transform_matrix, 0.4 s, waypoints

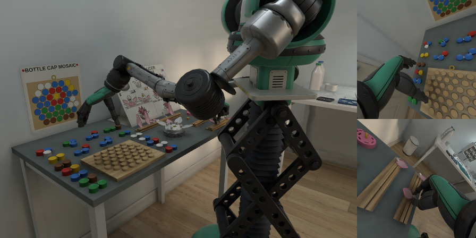R 80 -389 34, -5 1 -100, -61 -79 3, 1, tips 15 35 125, 16 59 126, 6 43 74, -10 40 66, -21 39 60. L 549 14 166, 0 0 -100, -100 0 0, 96, tips 15 12 123, 21 -106 124, 4 -106 125, -13 -107 122, -28 -104 102. Base. Camera 279 882 476, 0 -95 -32, -100 0 1
right matrix: 0.793 -0.607 -0.054 0.080 -0.607 -0.795 0.008 -0.389 -0.048 0.027 -0.998 0.034; gripper: 0.001; thumb: 0.015 0.035 0.125; index: 0.016 0.059 0.126; middle: 0.006 0.043 0.074; ring: -0.010 0.040 0.066; little: -0.021 0.039 0.060
left matrix: 0.000 -1.000 -0.003 0.549 -1.000 0.000 0.000 0.014 0.000 0.003 -1.000 0.166; gripper: 0.096; thumb: 0.015 0.012 0.123; index: 0.021 -0.106 0.124; middle: 0.004 -0.106 0.125; ring: -0.013 -0.107 0.122; little: -0.028 -0.104 0.102
base: 0.000 0.000 0.000

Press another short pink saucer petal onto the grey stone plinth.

right matrix: 0.793 -0.607 -0.054 0.079 -0.607 -0.795 0.008 -0.388 -0.048 0.027 -0.998 0.049; gripper: 0.000; thumb: 0.016 0.042 0.123; index: 0.017 0.053 0.124; middle: 0.006 0.043 0.070; ring: -0.010 0.040 0.061; little: -0.021 0.040 0.055
left matrix: 0.001 -1.000 -0.001 0.549 -1.000 -0.001 0.001 0.014 -0.001 0.001 -1.000 0.166
